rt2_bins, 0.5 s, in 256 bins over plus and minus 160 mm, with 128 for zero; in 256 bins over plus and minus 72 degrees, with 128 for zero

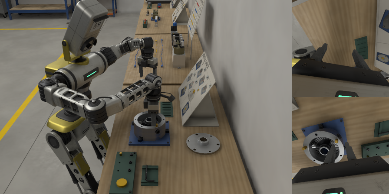R 462 -11 126, 0 0 -100, 44 -90 0, 30. L 234 358 154, 0 0 -100, 100 -7 0, 80. Base. Camera 1008 -1063 912, -43 76 -48, 88 48 -2

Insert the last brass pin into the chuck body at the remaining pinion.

0 96 51 103 128 128 128 185 128 128 128 128 128 128 69 128 128 128
